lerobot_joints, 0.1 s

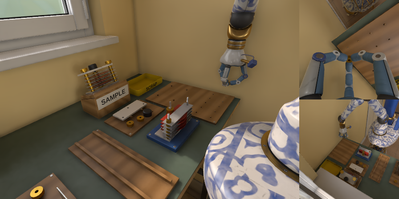R joints 36 31 -23 115 19 37 -96, 300 -341 63, 0 0 -100, 91 42 0, 10, tips 0 -13 132, 11 7 132, -11 6 131. Torso joints 505. Base. Camera 149 348 365, 56 -67 -49, -78 -62 -5
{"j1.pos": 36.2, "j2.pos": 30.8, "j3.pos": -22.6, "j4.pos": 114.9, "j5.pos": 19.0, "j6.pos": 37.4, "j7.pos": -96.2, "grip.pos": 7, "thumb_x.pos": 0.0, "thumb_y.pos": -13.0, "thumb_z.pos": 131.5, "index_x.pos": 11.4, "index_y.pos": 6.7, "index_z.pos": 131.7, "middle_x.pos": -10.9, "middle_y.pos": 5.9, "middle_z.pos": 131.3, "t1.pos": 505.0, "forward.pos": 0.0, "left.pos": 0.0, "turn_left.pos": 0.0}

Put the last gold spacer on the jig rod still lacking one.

{"j1.pos": 29.7, "j2.pos": 23.1, "j3.pos": -25.3, "j4.pos": 117.6, "j5.pos": 14.3, "j6.pos": 42.3, "j7.pos": -89.5, "grip.pos": 0, "thumb_x.pos": 0.0, "thumb_y.pos": -6.9, "thumb_z.pos": 127.9, "index_x.pos": 2.2, "index_y.pos": 1.3, "index_z.pos": 125.1, "middle_x.pos": -2.1, "middle_y.pos": 0.8, "middle_z.pos": 124.8, "t1.pos": 504.9, "forward.pos": -0.2, "left.pos": 0.0, "turn_left.pos": 0.0}
